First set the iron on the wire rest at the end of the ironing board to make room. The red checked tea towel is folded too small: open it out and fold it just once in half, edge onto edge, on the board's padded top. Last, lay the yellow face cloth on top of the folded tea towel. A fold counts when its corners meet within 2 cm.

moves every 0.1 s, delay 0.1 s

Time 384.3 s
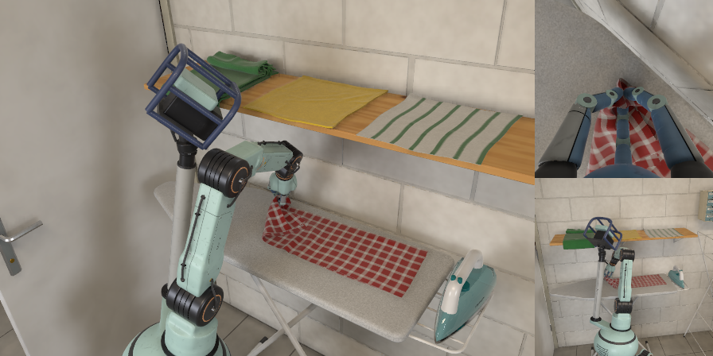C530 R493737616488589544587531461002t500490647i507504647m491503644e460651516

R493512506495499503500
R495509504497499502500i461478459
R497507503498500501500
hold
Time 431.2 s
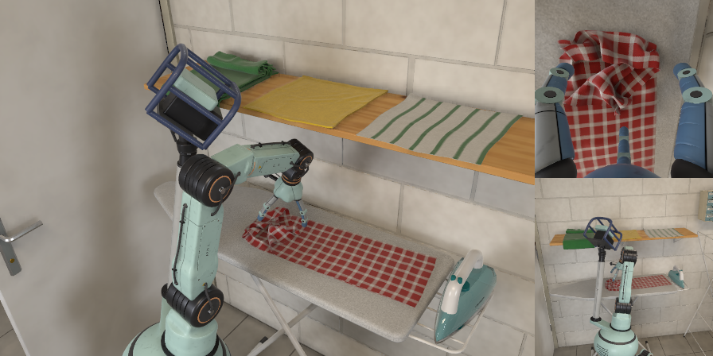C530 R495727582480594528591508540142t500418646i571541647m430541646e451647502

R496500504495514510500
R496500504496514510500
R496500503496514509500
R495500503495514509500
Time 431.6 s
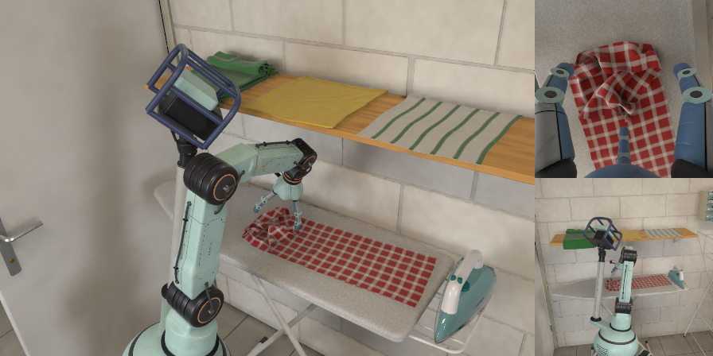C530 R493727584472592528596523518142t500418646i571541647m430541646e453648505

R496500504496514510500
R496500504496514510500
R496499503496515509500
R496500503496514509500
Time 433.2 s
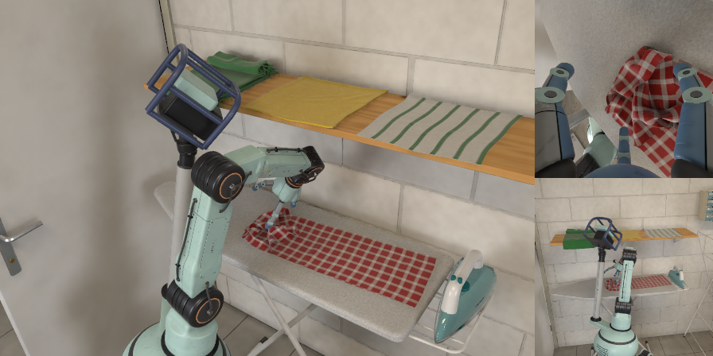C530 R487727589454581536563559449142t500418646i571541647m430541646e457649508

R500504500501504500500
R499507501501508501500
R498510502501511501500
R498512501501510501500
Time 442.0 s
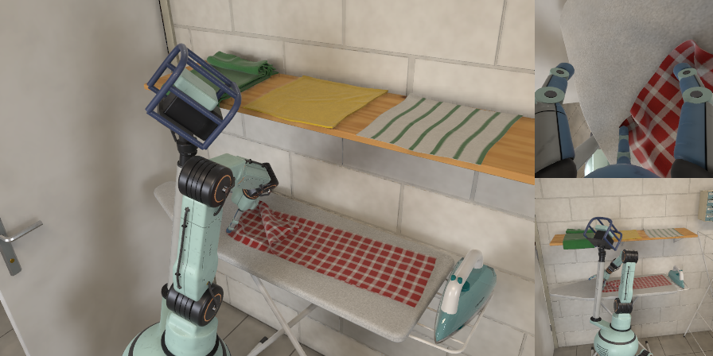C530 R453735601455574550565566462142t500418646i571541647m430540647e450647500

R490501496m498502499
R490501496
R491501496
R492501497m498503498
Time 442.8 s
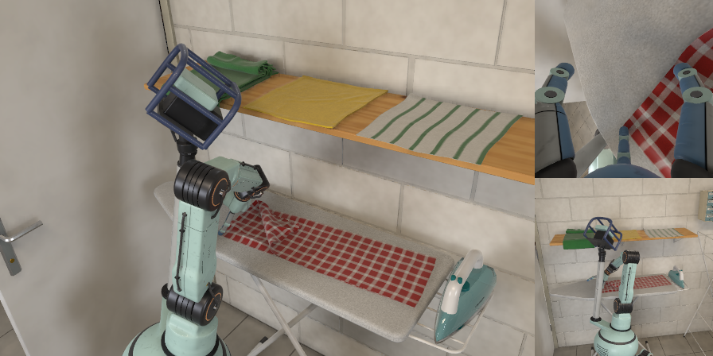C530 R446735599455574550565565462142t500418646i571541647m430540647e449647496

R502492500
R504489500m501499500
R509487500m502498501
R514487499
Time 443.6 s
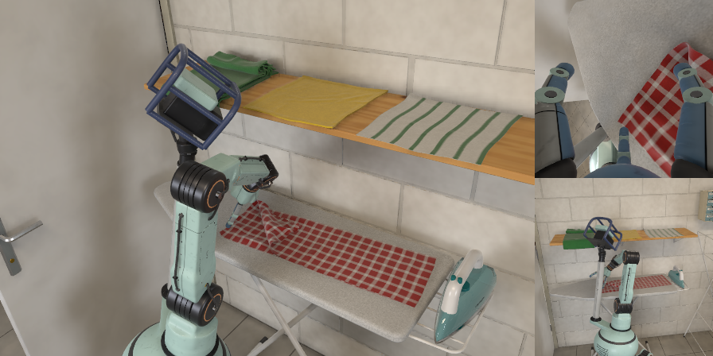C530 R455726598455574550566565462142t500418646i571541647m429541647e447646495

R514494500
R509496500
hold
R501500500
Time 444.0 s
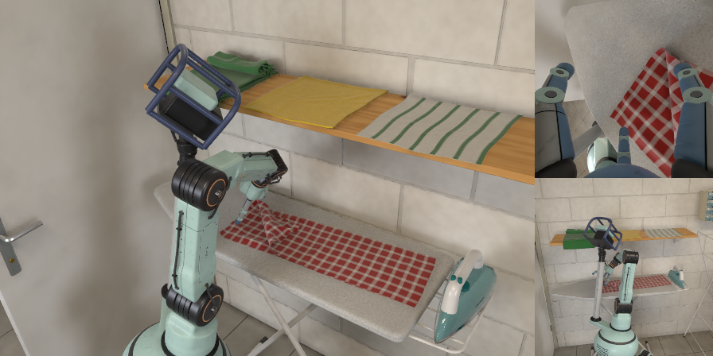C530 R462724598457575549566564461142t500418646i571541647m429541647e448646497

hold
hold
R503500499498501499500t500512500i490494500m510494500
R507501498496502499500t500513500m511494500
R512502496493504498500t500511500i491494500m509494500
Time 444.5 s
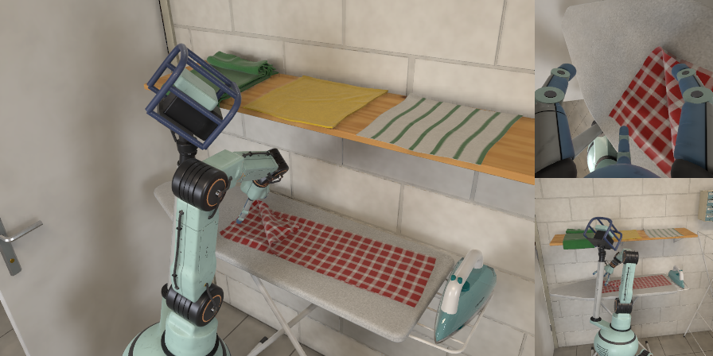C530 R463724597458577548566562459136t500424647i566538647m434538647e448646497

R516503494490506497500t500507500i491495499m509495499
R520503493488508496500t500505500i491494500m509494500
R522504493487509495500t500505500i490495500m509495500
R523504493486509495500t500506500i490494500m510494500
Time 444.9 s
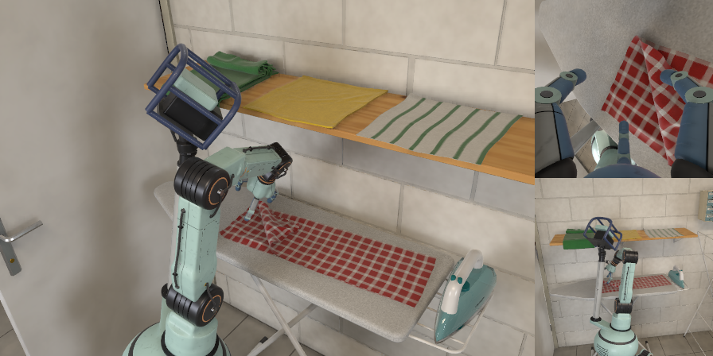C530 R471725594466585540564552443111t500435647i554531647m446531647e449646498

R523504492486509495500t500507500i490494500m510494500
R522505492487508495500t500508500i490494500m510494500
R521505493488508495500t500508500i490494500m510494500
R519506494489509494500t500508500i490494500m510494500
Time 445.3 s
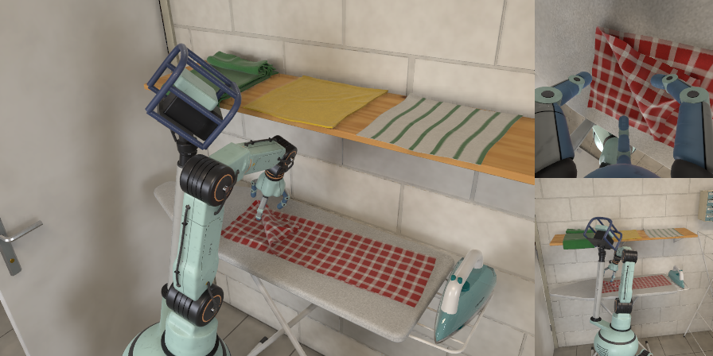C530 R481728590476594526558535427088t500443647i543525647m457525647e451647502

R517506494490509494500t500508500i489494500m510494500
R515506494491508494500t500508500i489494500m511494500
R514507495492508493500t500511500i495498500m505498500
R513507495492508493500t500512500i495497500m505497500
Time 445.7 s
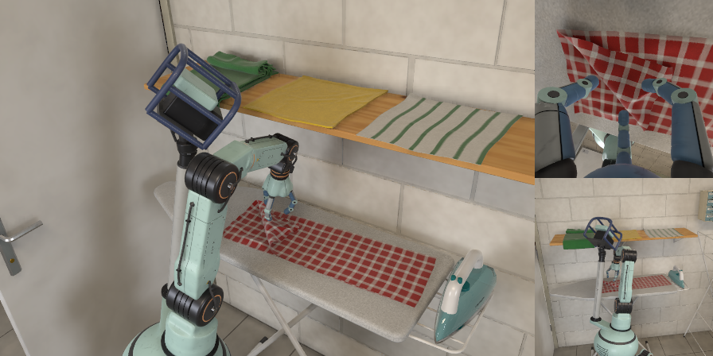C530 R489731587486598514550519415063t500453647i531518647m469518647e454648506

R513507494492508493500t500512500
R512507495493508494500t500503499i494496498m506496498
R510506496494507494500t500513496i481489493m520489493
R507504497496504496500t500505499i495497498m506497498
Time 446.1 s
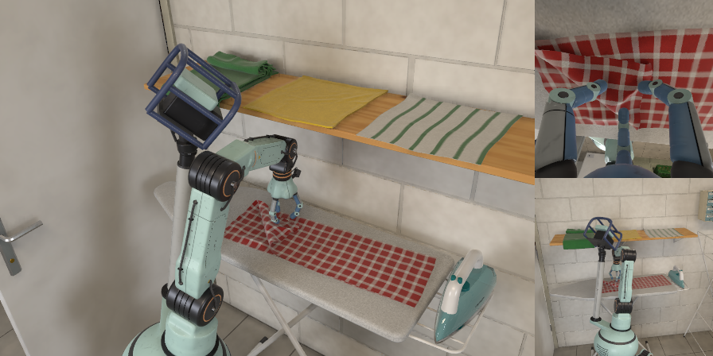C530 R495734584496600504540505409048t500464646i526515646m473515646e455648509

R505502498497502498500t500515496i487492494m514492494
Rt500497502i511506504m489506504
R500500500500501499500
Rm488507504
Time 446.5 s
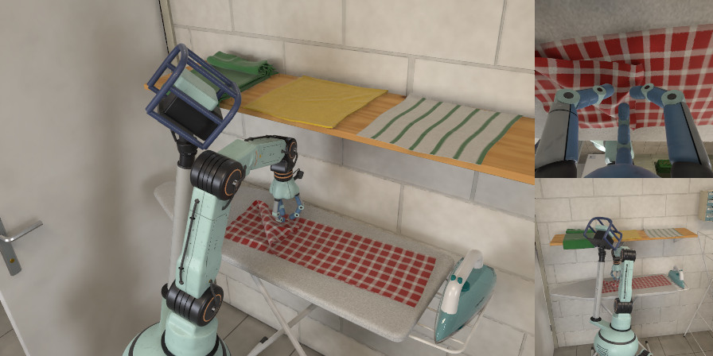C530 R497734584500600500537500407031t500473645i519511644m481511644e456649510

R500500500
hold
hold
R499502500
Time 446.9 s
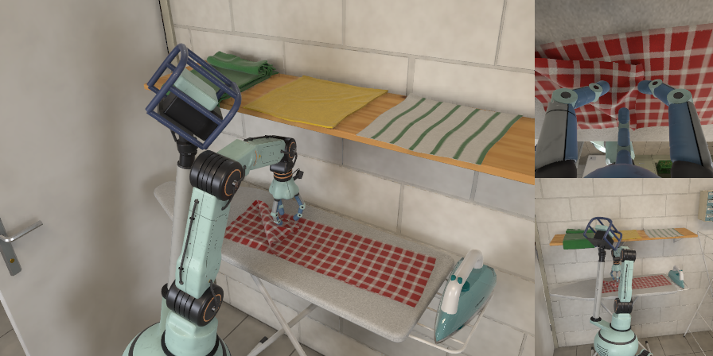C530 R497734584500600500537500407048t500468646i528516647m473516646e456649510

R499505501
R498508502
R497510503
R497512503
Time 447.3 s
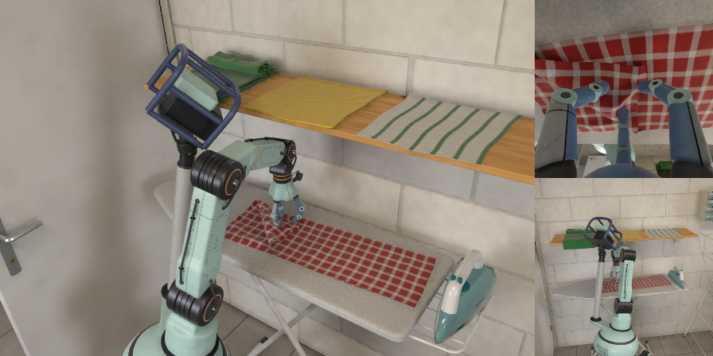C530 R496737584500600500537500407048t500468647i528516647m472516646e456649511

R498513503
R499512501
R499509500
R499506500
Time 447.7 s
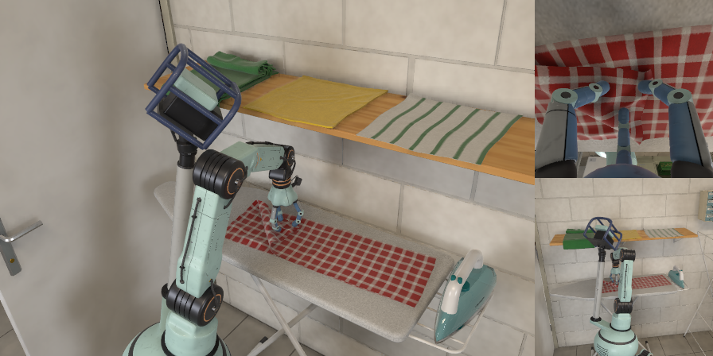C530 R495742585500600500537500407048t500468647i528516647m472516646e457649513

R500503501
R500502500
hold
hold
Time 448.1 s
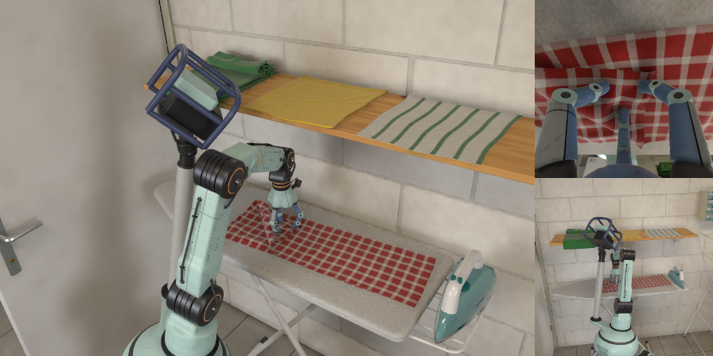C530 R495744585500600500537500407048t500468647i528516647m472516646e458649513

Rt500505500i495498500m504498500
hold
Rt500505500i495498500m504498500
Rt500505500i495497500m504498500
Rt500505500i495497500m504498500
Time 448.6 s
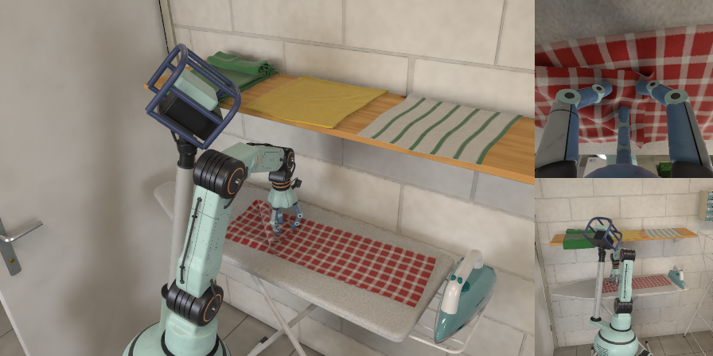C530 R495744585500600500537500407040t500473646i524514647m476514646e457649513

Rt500505500i495497500m504498500
Rt500505500i495497499m504497500
Rt500505500i495497499m504497500
Rt500505500i495497500m504497500
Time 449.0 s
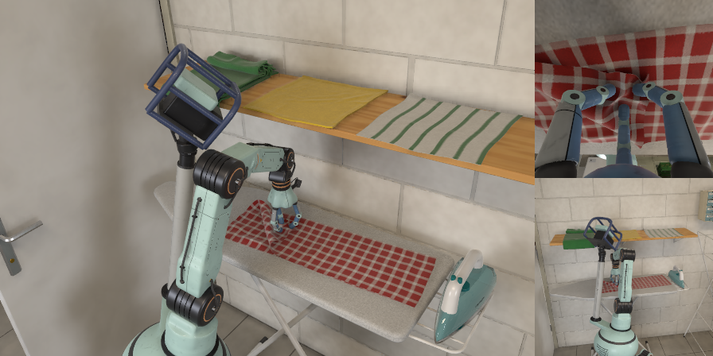C530 R495744585500600500537500407029t500478647i519511647m480512646e457649513

Rt500505500i496497500m504498500
Rt500505500i496498500m504498500
Rt500505500i495497500m504498500
Rt500505500i495497500m504498500
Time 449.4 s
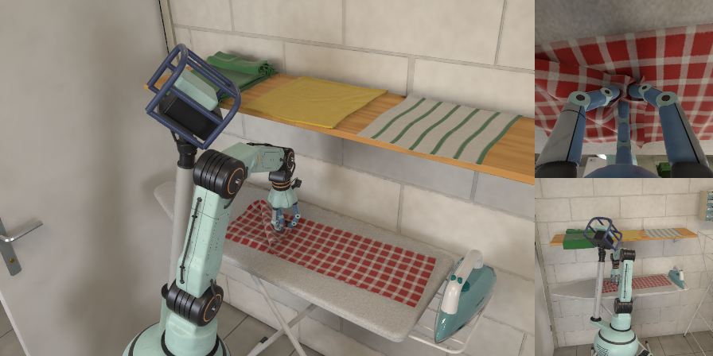C530 R495744585500600500537500407018t500484647i515508647m484509647e457649513

Rt500505500i495497500m504497500
Rt500505500i495497500m505497500
Rt500505500i494497499m505497500
Rt500505500i494497499m506497500
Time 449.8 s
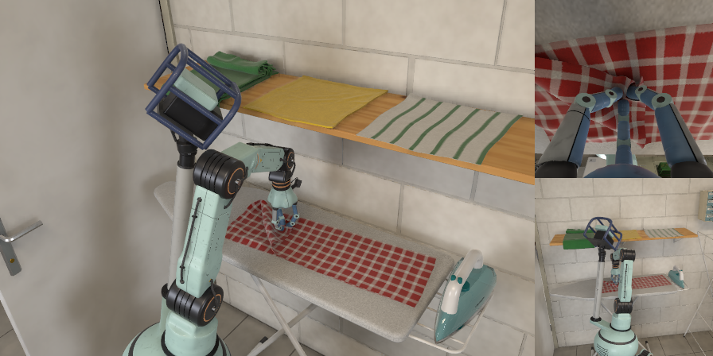C530 R495744585500600500537500407008t500490647i510506648m488507647e457649513

Rt500506500i493496499m506497500
Rt500507499i497498499m507497499
Rt500509495i488493493m511494493
Rt500523486i472483479m528484480
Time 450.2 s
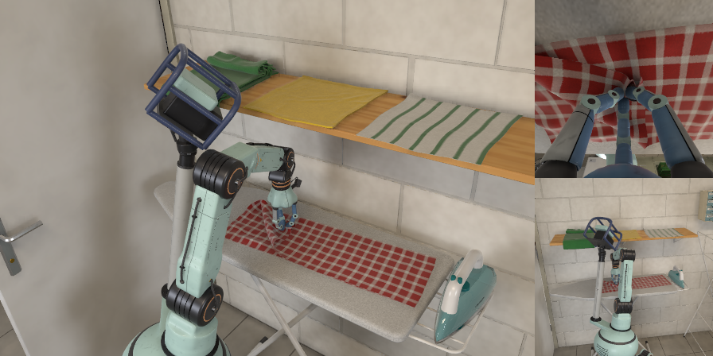C530 R495743585500600500537500407004t500492649i509506649m490506649e457649513

Rt500533475i460476462m539478463
Rt500536472i458475456m541477458
Ri459475457
hold
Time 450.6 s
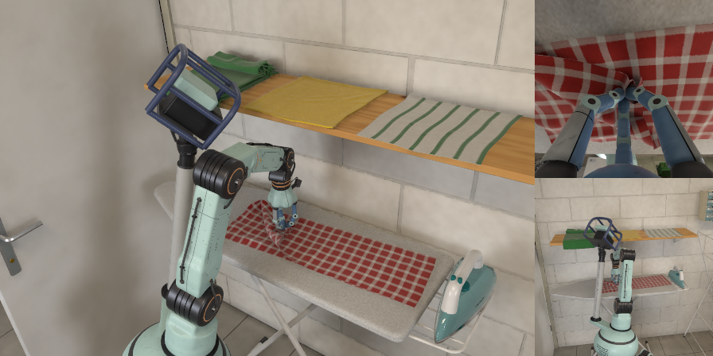C530 R495743585500600500537500407002t500493648i508505648m491505648e457649513

R500500500
R500498500
R499494500
R498490500501500501500
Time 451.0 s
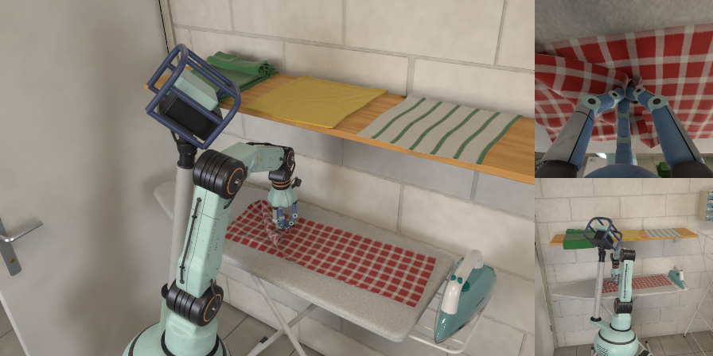C530 R495742585500600500537500407002t500493648i508506648m491505648e457649513

R496486499503500502500
R495484499504500503500
R494484498505500504500
R494486499506500505500
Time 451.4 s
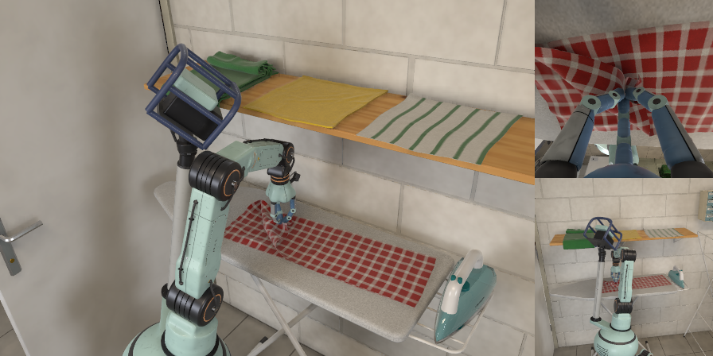C530 R493736585497600505537506407002t500493648i508505648m491505648e456648509

R495489499505500504500
R497493499503499503500
R498497499
R499499500
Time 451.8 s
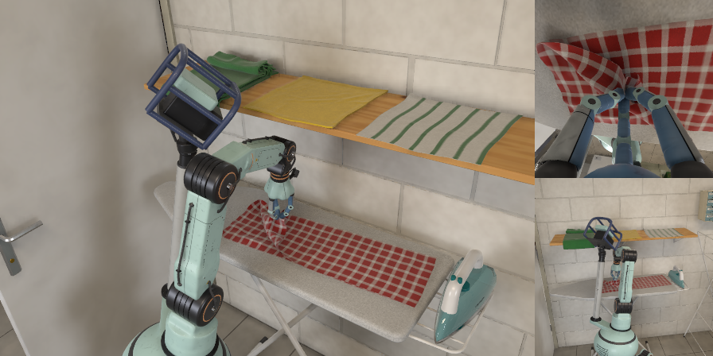C530 R491732585492599511537514408002t500493648i508505648m491505648e453648505

hold
hold
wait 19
R498500500
R494499499501500501500
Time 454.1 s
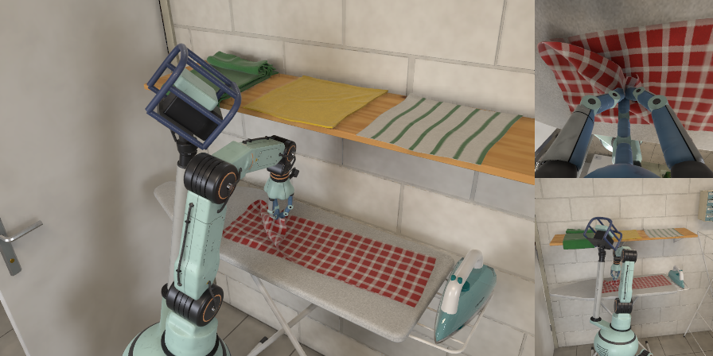C530 R491732585492599511537513408002t500493648i508505648m491505648e453648505

R489497499502500502500
R484496499503500502500
R479497498504500503500
R477498498504500504500
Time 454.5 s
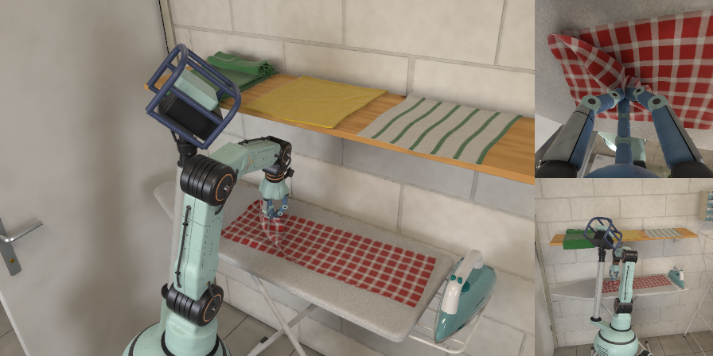C530 R485731584489598515536517409002t500493648i508505648m491505648e452647502

R477500498505500504500
R477503498505500504500
R478505498504500503500
R479507498503500503500
